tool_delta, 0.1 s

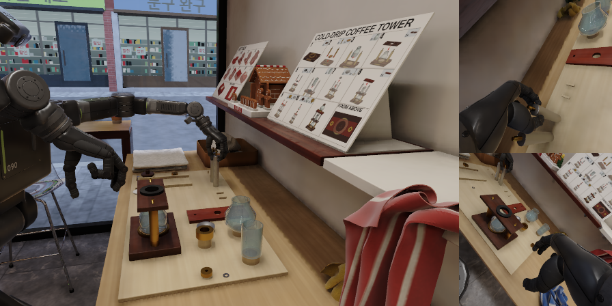R -274 248 594, 0 100 0, 82 0 57, 63, tips 15 8 125, 24 85 126, 6 86 126, -10 40 66, -22 39 59. L -49 377 1256, 0 100 0, -94 0 35, 18, tips 15 -29 124, 24 -63 125, 6 -62 125, -10 -40 62, -21 -40 56. Base. Camera 1281, 1 27 96, 100 -2 0

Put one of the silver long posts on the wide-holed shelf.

R500500500500500500501t500499500i500500500m500500500r500500500l500500499 L512496469500500497485t501486496i499507498m500507497r500500497l500500499 B500500500
